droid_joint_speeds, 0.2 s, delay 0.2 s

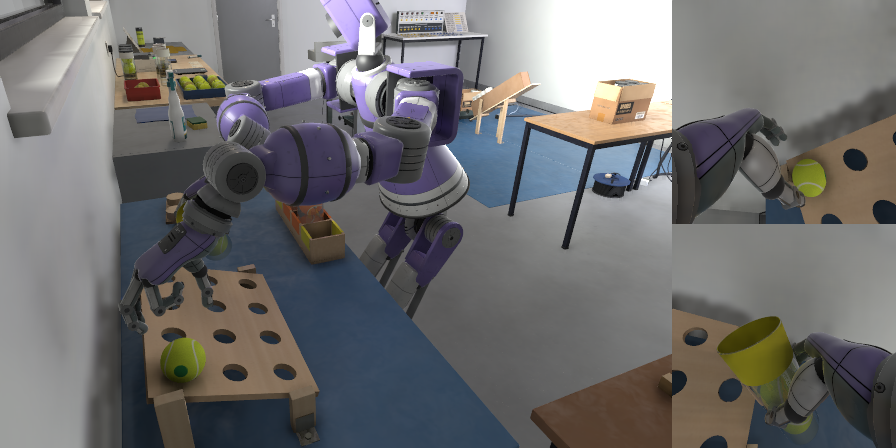R joints 107 -4 -91 80 47 -90 108, 539 148 189, 5 15 -99, 94 -35 0, 67, tips 14 6 125, 24 88 126, 6 88 126, -10 43 56. L joints 113 58 -83 53 83 -58 4, 634 501 251, 0 0 -100, -99 -16 0, 79, tips 15 0 124, 24 -93 126, 6 -93 126, -10 -40 66. Torso joints 455. Base. Camera 634 1078 668, -35 -81 -46, -92 40 0

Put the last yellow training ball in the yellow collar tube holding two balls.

[0.01, 0.00, 0.01, 0.01, 0.00, -0.01, 0.00, 0.45, 0.007, 0.005, 0.000, 0.000, 0.000, 0.000, 0.000, 0.000, 0.000, 0.000, 0.000, 0.000, -0.25, -0.03, -0.05, -0.05, 0.06, 0.30, -0.01, 0.18, 0.000, 0.000, 0.000, 0.000, 0.000, 0.000, 0.000, 0.000, 0.000, 0.000, 0.000, 0.000, -0.002, 0.000, 0.000, 0.00]
